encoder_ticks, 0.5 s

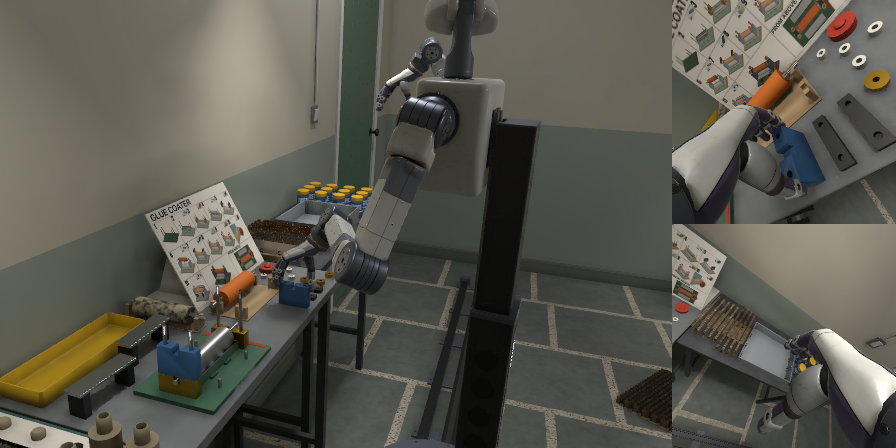R joints 1 70 52 131 87 -112 26, 340 -422 515, 0 0 -100, 100 0 0, 96, tips 15 -12 123, 21 106 124, 4 106 125, -13 107 122, -28 104 102. L joints 11 28 -55 111 -12 -85 60, 423 133 62, -2 17 -98, -100 -9 0, 82, tips 15 -1 125, 21 -97 125, 4 -98 125, -12 -93 122, -28 -94 108. Torso joints 902. Base. Camera -241 1412 701, 37 -88 -30, -91 -40 4
2065,2842,2639,3535,3034,778,2343,96,15,-12,123,21,106,124,4,106,125,-13,107,122,-28,104,102,2175,2366,1426,3314,1912,1086,2732,82,15,-1,125,21,-97,125,4,-98,125,-12,-93,122,-28,-94,108,902,0,0,2048

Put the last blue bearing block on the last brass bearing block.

2065,2842,2640,3536,3034,778,2343,96,15,-12,123,21,106,124,4,106,125,-13,107,122,-28,104,102,2201,2388,1446,3398,1956,1011,2702,67,17,-33,124,20,-75,126,4,-87,125,-12,-93,121,-28,-94,107,902,0,0,2048
